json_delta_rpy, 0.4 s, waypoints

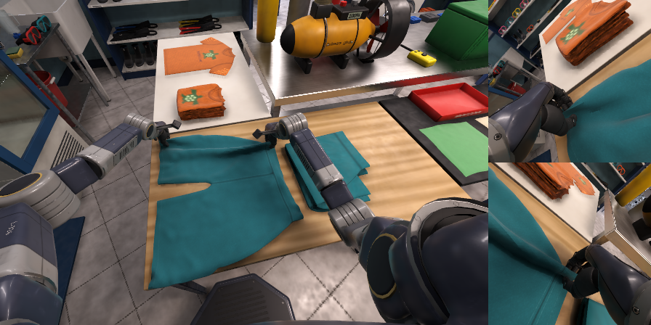R 624 -247 815, 0 -1 -100, 100 0 0, 14, tips 16 36 122, 21 63 124, 4 66 124, -13 65 122, -28 67 110. L 731 171 814, 2 0 -100, -100 2 -2, 13, tips 16 -36 122, 21 -63 124, 4 -66 124, -13 -64 122, -28 -66 109. Base. Camera 115 -27 1441, 57 -12 -81, -22 -98 -1

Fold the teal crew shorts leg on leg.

{"right": {"position": {"x": 0.5, "y": 0.2, "z": -3.0}, "rotation": {"roll": 0.4, "pitch": 0.0, "yaw": 0.5}, "grip": 0.11, "thumb": {"thumb_x": -0.1, "thumb_y": 3.8, "thumb_z": -0.8}, "index": {"index_x": 0.0, "index_y": -3.2, "index_z": -1.0}, "middle": {"middle_x": 0.0, "middle_y": -2.0, "middle_z": 1.0}, "ring": {"ring_x": 0.0, "ring_y": -2.9, "ring_z": 0.0}, "little": {"little_x": 0.1, "little_y": -2.9, "little_z": 0.0}}, "left": {"position": {"x": -1.0, "y": 0.9, "z": -3.5}, "rotation": {"roll": 0.3, "pitch": 0.0, "yaw": 0.0}, "grip": 0.13, "thumb": {"thumb_x": -0.2, "thumb_y": -1.0, "thumb_z": 0.4}, "index": {"index_x": 0.0, "index_y": 2.2, "index_z": 0.4}, "middle": {"middle_x": 0.0, "middle_y": 2.4, "middle_z": 0.3}, "ring": {"ring_x": 0.0, "ring_y": 3.6, "ring_z": 0.0}, "little": {"little_x": 0.0, "little_y": 3.7, "little_z": 0.0}}, "base": {"forward": -0.4, "left": 0.3, "turn_left": 0.0}}
